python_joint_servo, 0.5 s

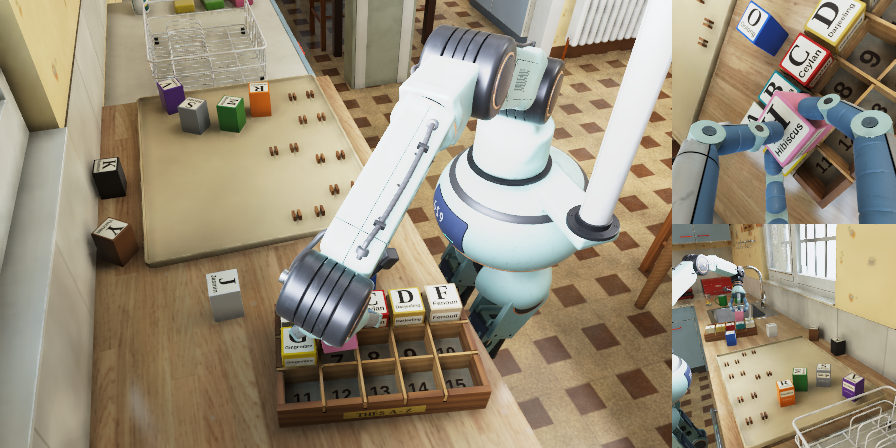R joints -43 54 54 -19 102 -38, 443 311 147, -19 -55 -81, 7 82 -57, 31, tips 0 -9 137, 30 5 144, -30 5 144. Torso joints 322. Base. Camera 577 780 764, -21 -70 -68, -96 28 0
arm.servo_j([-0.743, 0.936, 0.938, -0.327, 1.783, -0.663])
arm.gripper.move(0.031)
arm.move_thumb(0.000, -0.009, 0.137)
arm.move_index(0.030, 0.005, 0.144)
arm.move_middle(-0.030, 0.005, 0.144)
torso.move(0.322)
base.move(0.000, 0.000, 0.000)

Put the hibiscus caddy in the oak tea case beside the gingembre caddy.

arm.servo_j([-0.736, 0.949, 0.978, -0.323, 1.723, -0.651])
arm.gripper.move(0.015)
arm.move_thumb(0.000, -0.009, 0.138)
arm.move_index(-0.008, 0.001, 0.125)
arm.move_middle(0.008, 0.000, 0.125)
